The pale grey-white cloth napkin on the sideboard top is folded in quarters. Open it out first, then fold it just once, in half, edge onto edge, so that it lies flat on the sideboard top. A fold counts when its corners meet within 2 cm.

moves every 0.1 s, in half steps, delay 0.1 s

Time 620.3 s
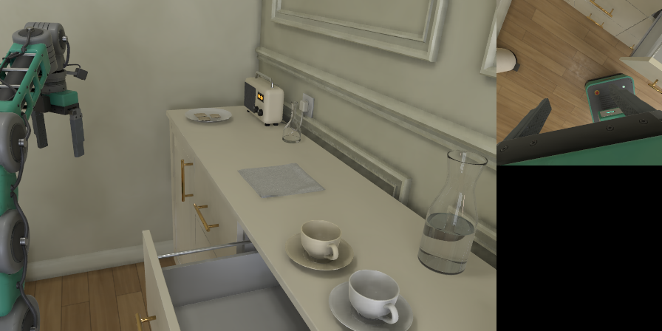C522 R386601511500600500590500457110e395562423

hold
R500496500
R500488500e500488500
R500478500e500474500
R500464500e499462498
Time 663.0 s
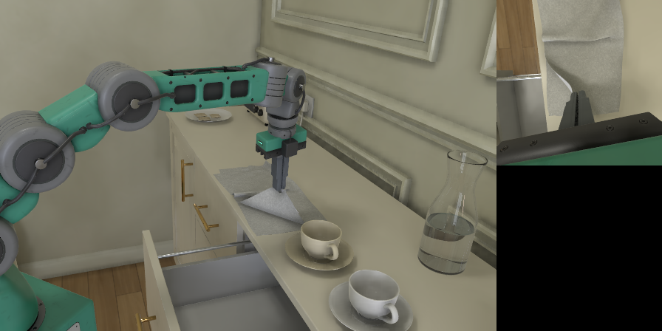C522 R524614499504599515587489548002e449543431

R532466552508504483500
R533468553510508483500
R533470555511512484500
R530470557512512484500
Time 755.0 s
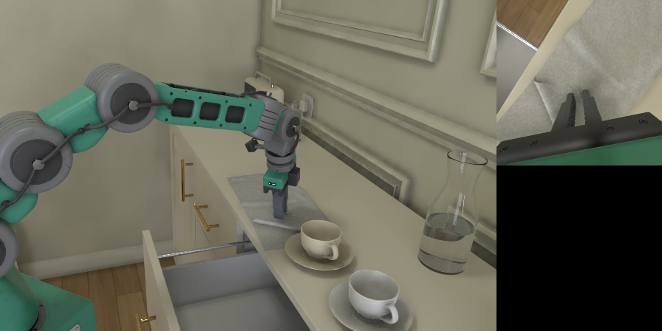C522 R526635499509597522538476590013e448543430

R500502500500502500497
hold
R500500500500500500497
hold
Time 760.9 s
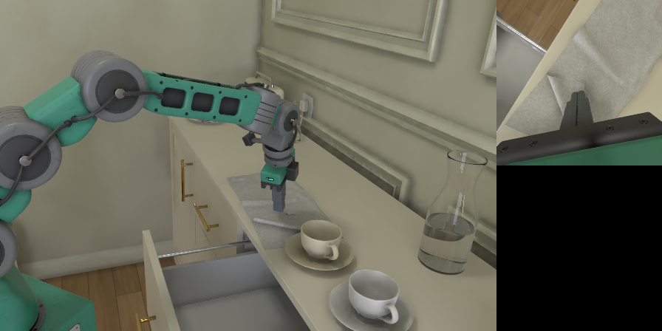C522 R524629495510596526538473588000e445537426

hold
R502502505488494503517
R505506511476490506500
R507512515474490510500
R506514513474494510500
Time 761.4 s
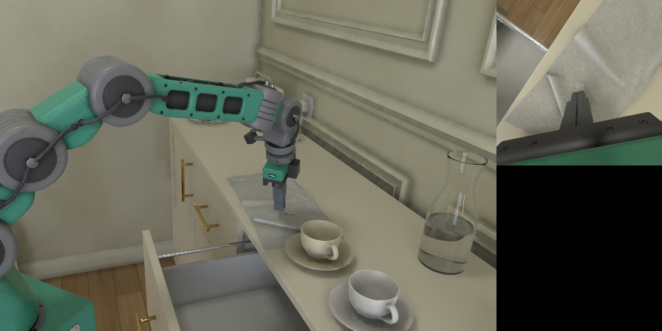C522 R524629496507598519535480592000e447541429

R507514510475496509500
R504514514479498507500
R501510508
R499504503496500500500
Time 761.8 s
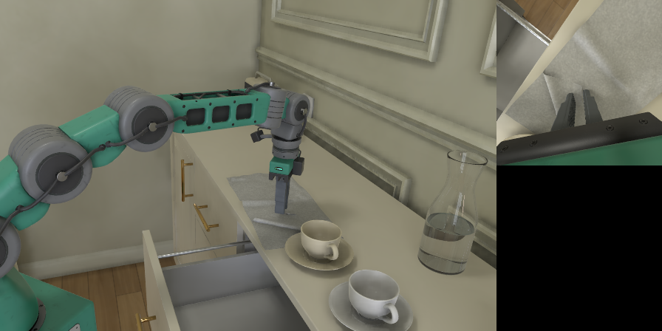C522 R526632499500600502533498595017e453556439

hold
hold
hold
R504504505505508498500
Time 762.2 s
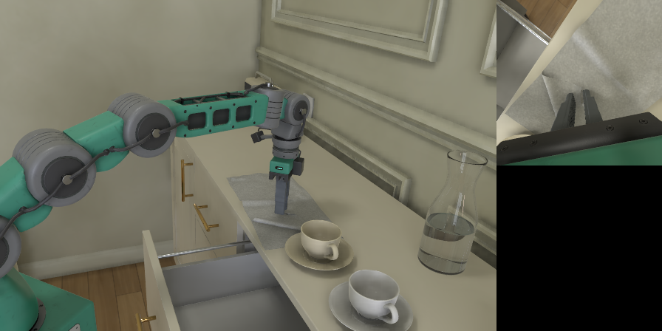C522 R526632499500600500533500595017e453558441

R507512510511516495500
R506516508514516496500
R502512505514510496500
R502506504509506496500
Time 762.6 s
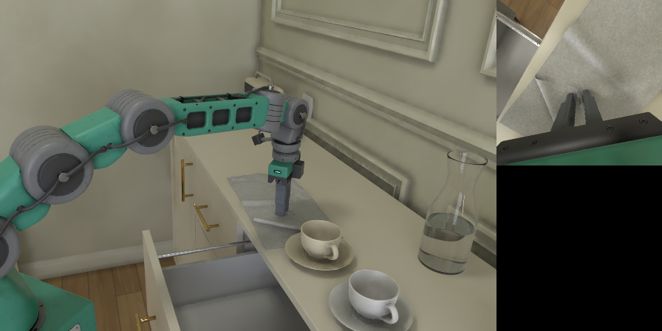C522 R526634500502600504539495592017e453555439

R501502502
R502502504
R502500505
R503498507
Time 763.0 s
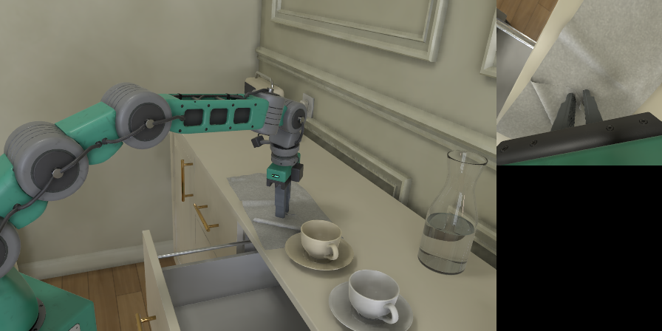C522 R527635501504599509542490590017e452553437

R503498507
R503496507
R503494507
R502496505
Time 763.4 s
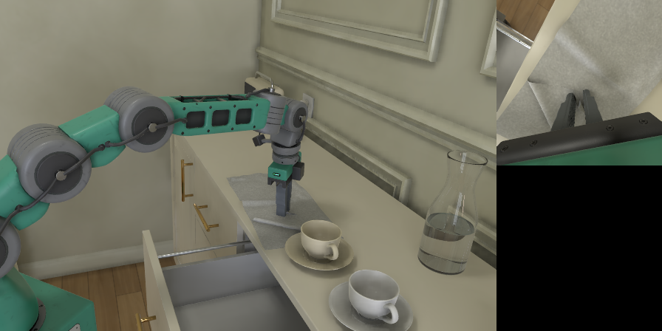C522 R528635502504599509542490590017e453555438

R502498505
R503496507
R502498505
R502500504
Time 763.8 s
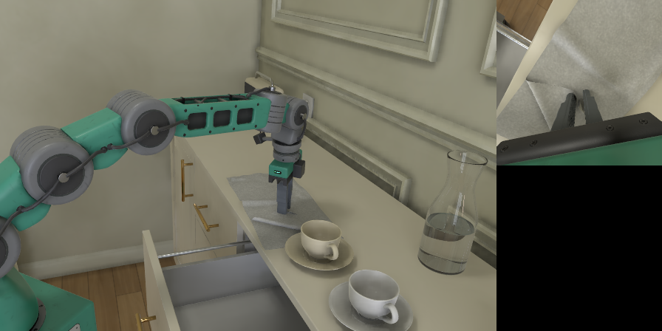C522 R528634503504599509542490590017e454556439

hold
hold
hold
R500500500500500500497
R500500500500500500496
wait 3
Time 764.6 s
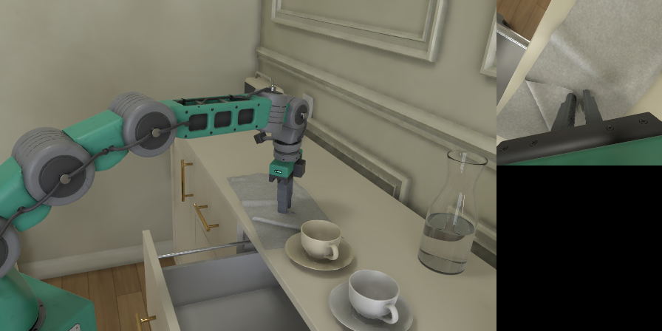C522 R528634504504599509542490590017e454557439

R500500500500500500497
hold
R500500500500500500497
hold
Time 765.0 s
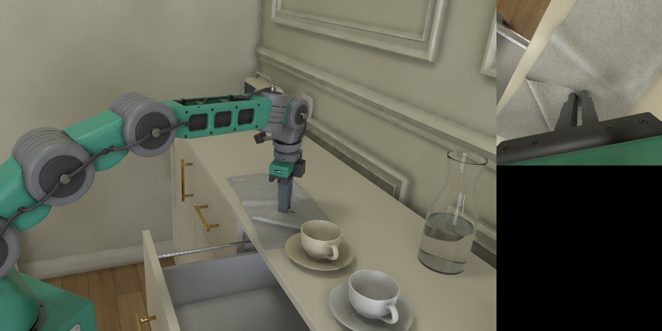C522 R528634504504599509542490590010e454557439

R500500500500500500497
hold
hold
hold
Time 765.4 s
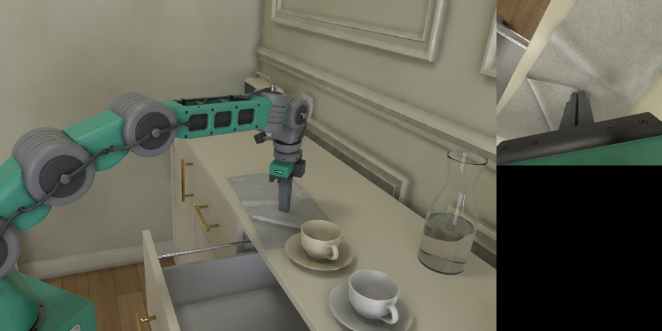C522 R528634504504599509542490590002e454557439

hold
R499494498502500499509
R498488495505500498500
R497482493507500497500
R495484489505500498500
R494486487505500498500
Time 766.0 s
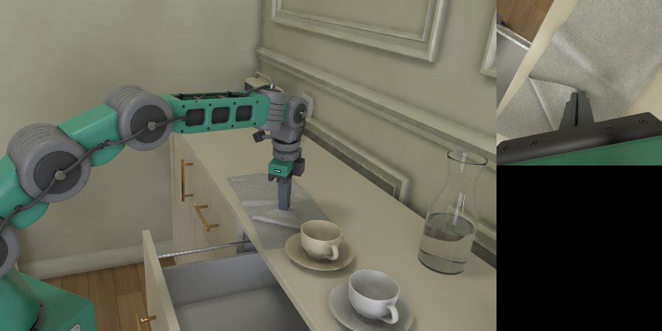C522 R528632503506599512542486590002e452553437

R493488485505500498500
hold
R497496497
hold
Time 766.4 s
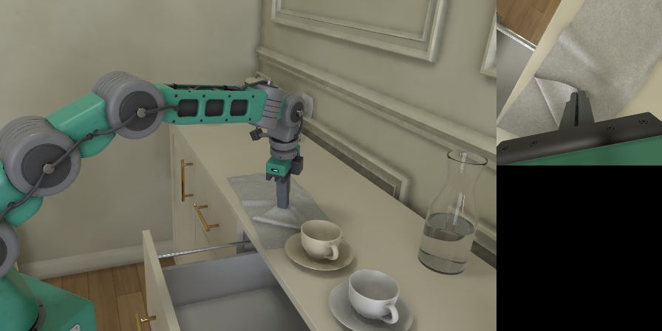C522 R527629501507598516542483589002e450547434

hold
R500500500
hold
R496494491502504499500
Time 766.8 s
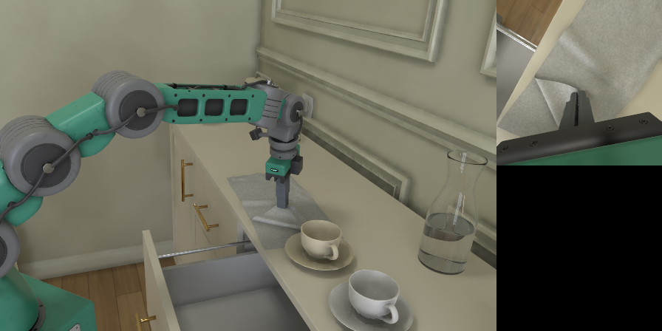C522 R527629501507599516542483589002e450547434

R490480472507512497500
R483470457511522495500
R480470445512528492500
R481480443511530491500
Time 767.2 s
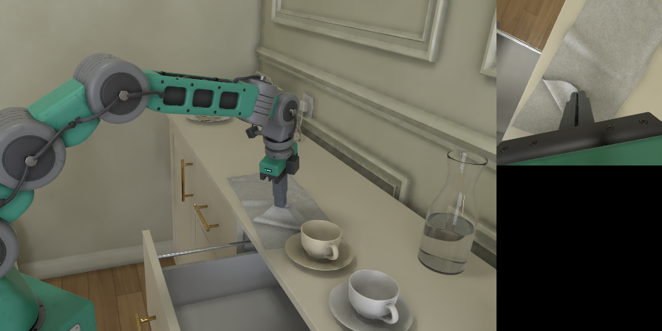C522 R524625495512597520550477583002e445539429

R479484439513532490500
R481490438515534489500
R483496442514534487500
R486506445511536486500
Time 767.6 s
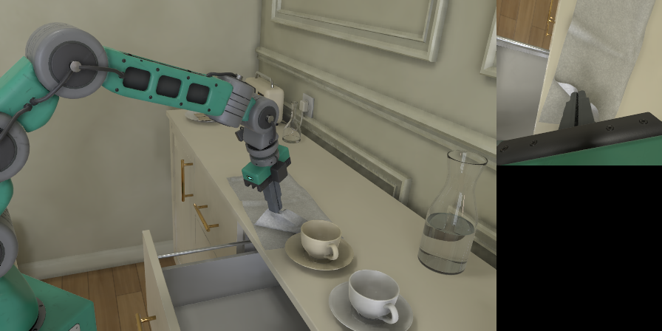C522 R520623483525593526566464567002e433527418

R488512448511536486500
R490518454510534487500
R493520459508530488500
R496522467505528487500
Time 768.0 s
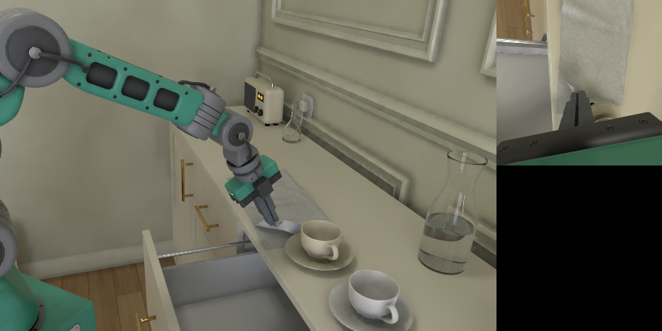C522 R518625473540588525575453546002e422521412

R498524470505526487500
R499518478504520489500
R500510489
R501504497500504500500
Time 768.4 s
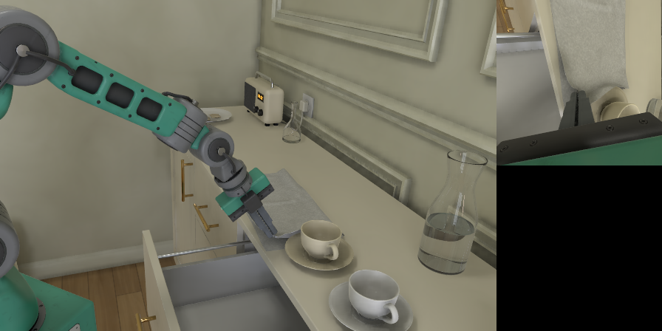C522 R518629468550584521578446533002e418521411

R500502500
hold
hold
R498502495503508497500
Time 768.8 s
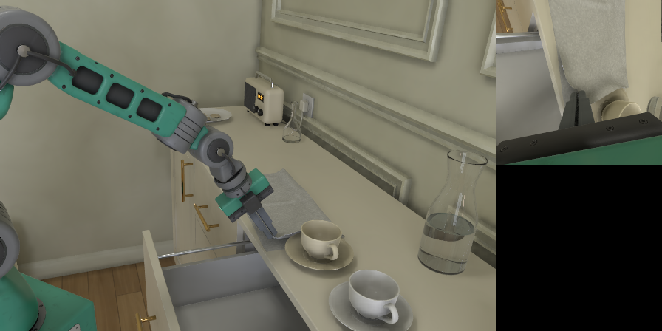C522 R518630467550584520578446531002e419521411

R496506491505516491500
R493508490505518491500
R493508490503518492500
R493508490504516494500
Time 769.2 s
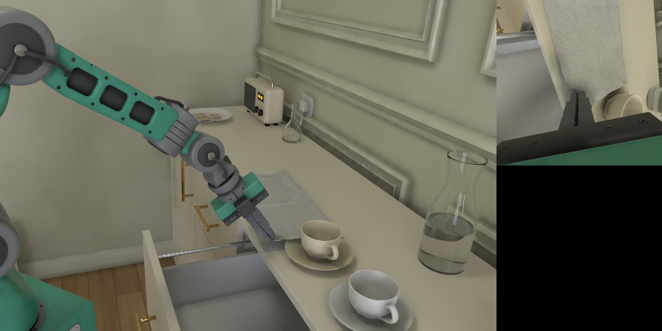C522 R517631465556581517578442522002e417521411

R494506492502514495500
R498504495501510497500
hold
R500500500
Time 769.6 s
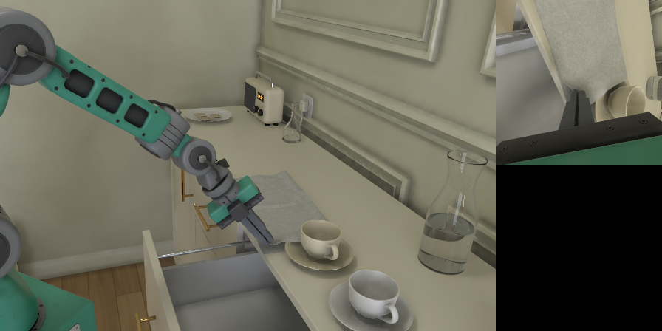C522 R516632464559579514578439515002e416521412

hold
hold
hold
hold
R500500500500500500512
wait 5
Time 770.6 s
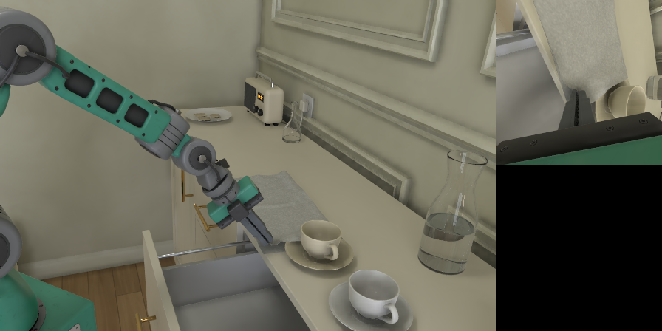C522 R516632464560579513578439514007e416521412

hold
hold
R495496498
R487490495501500502500
R482480495498500505500
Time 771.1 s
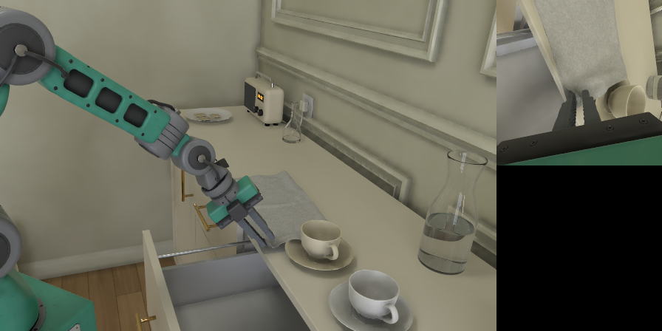C522 R515632464559579513578439514014e416521412

R484474498496498511500
R487472506497496517500
R489470516495494524500
R492474517495494522500
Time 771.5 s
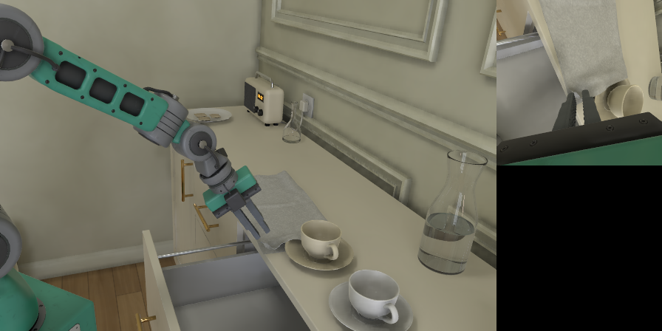C522 R512626464552584513583446517014e413519409

R496486511
R497496503
hold
Re500508500
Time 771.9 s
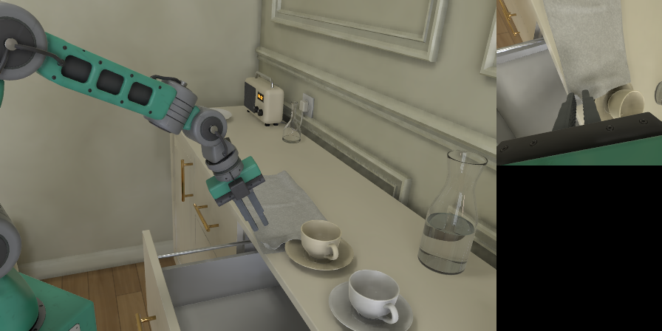C522 R511624466545588512586453520014e414519410

hold
hold
R509496516509510509516
R517492534514518518500
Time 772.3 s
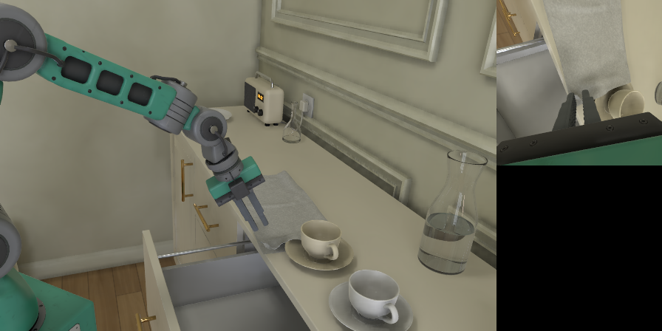C522 R511624466545589512586453519014e414519410

R521490543517524523500
R521494543517524523531
R520494544515526524500
R519500542511526524500
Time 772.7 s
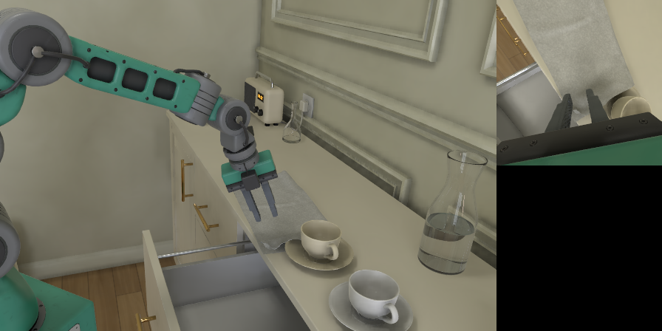C522 R515622475533593516594466499033e421522414

R517498543507526525500
R515500539506524524500
R511500524504516514500
R504500509
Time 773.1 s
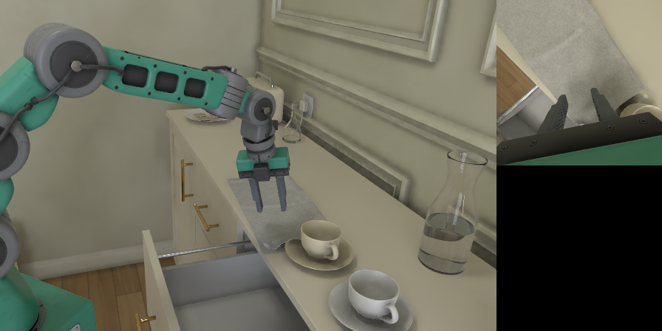C522 R519622483520597516597483481045e432527420

hold
hold
hold
R506500528506512508540
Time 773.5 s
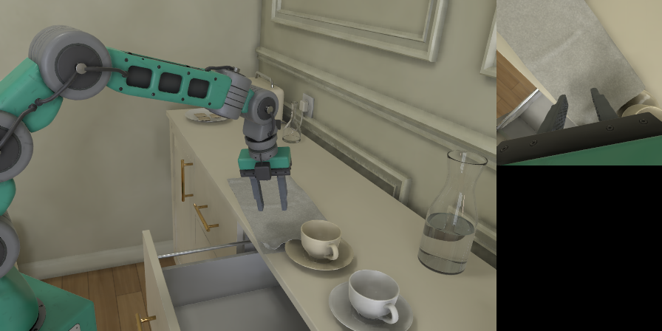C522 R519622483520597516596483479045e433528421

R510500557512524517500
R514504575514530518500
R513502579514534516540
R512502580511536510540
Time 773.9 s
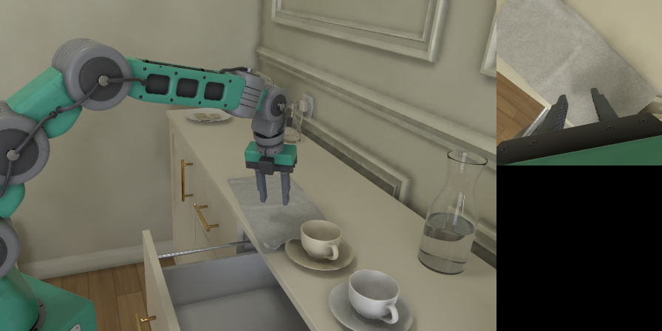C522 R521622495514597520593495463046e439533425

R511508583508536508540
R508514582507536501540
R507520580507538497532
R505526575506536493500
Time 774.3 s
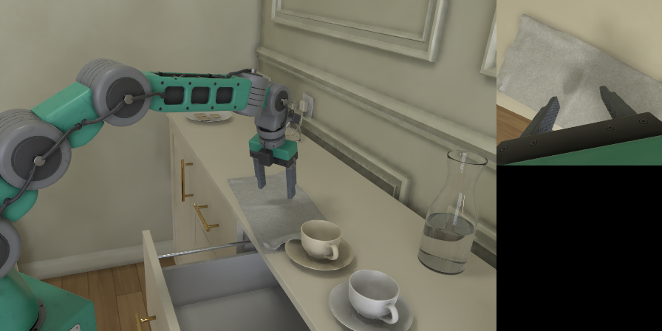C522 R523624511515596522580501440082e444542434

R502532569504530494500
R501534552503520497500
R499532533503512497500
R499526518501506497500
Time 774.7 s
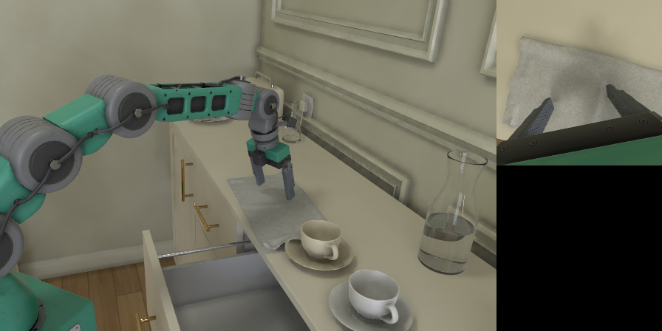C522 R524630524522596520567500426100e444551444

R498524510
R498520505
R499516503
hold
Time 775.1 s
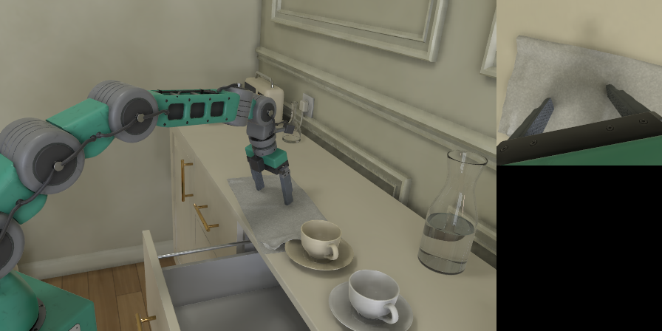C522 R523635526523595520566500425100e444554446

R500506500
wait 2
R501506508
R505506515
R505506522
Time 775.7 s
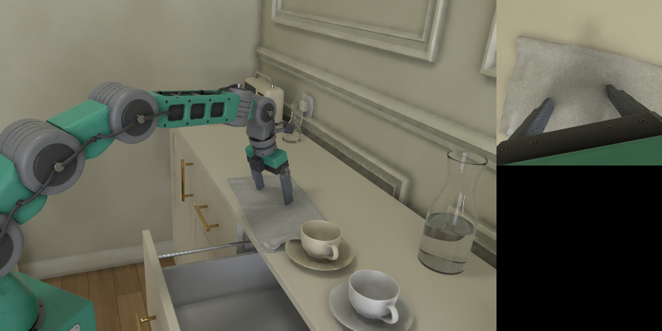C522 R524635527523595520566500425100e444554446

R506506524
R507506525
R507506530
R507506530
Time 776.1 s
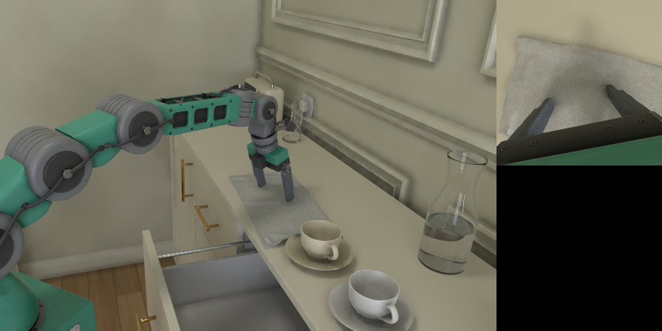C522 R525635532523595520566500425100e446561450

R509506529500500500500
R509506525
R506506519
R501506513
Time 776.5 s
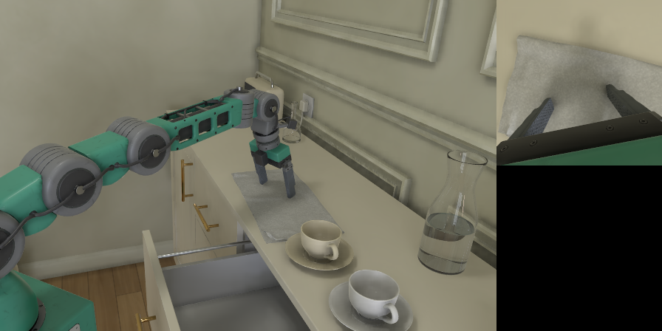C522 R526635537523595520566500425100e448573454

R500506504
hold
hold
R500490500500500500490
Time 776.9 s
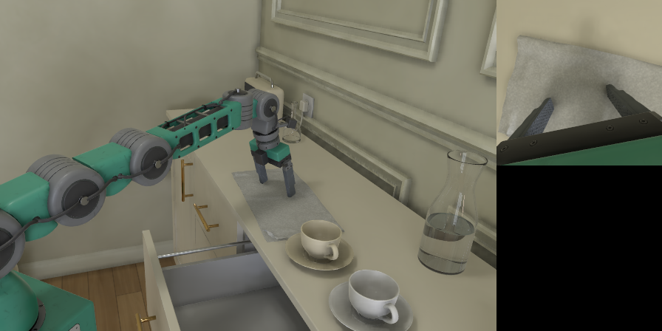C522 R526635538523595520566500425100e449580456

R500474496500498500490e500458491
R499454478500492500490e498398475
R496446456500484500500e495364454
R491452432501474502460e493364435
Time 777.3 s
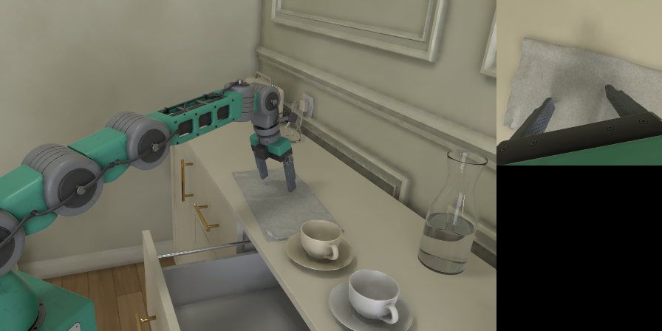C522 R526629535523595521569500427092e448570454

R488462414499464503465e493382426
R488472405497460503500e495408425
R487482407497460503460e498432435
R490490413495460504460
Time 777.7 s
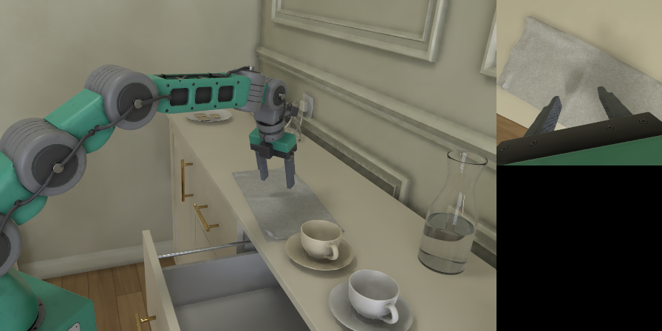C522 R525622520517595525582500443070e446546440

R492494418495460502500
R494500422492458501500
R493504426490458502500
R496504432490460502500
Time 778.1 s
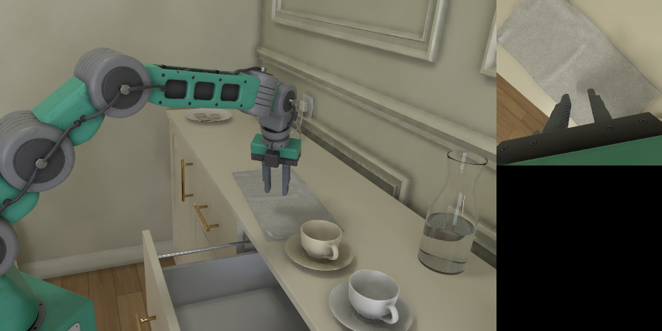C522 R522621502508596525596499472030e446537430

R495508434490462502500
R496508436488462503500
R494512442488464503500
R497508464493476503500
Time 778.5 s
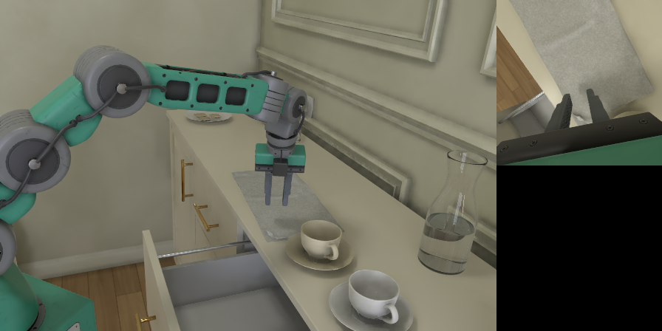C522 R521622488501598519600500499030e447535425

R498504486
hold
hold
hold
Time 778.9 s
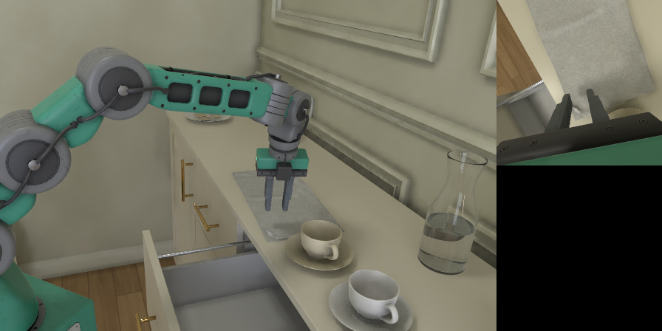C522 R521623485498598517600501507030e448536424

R499508492499486498492
R497516484497472499500
R497522479497464499500
R497524479498464501500
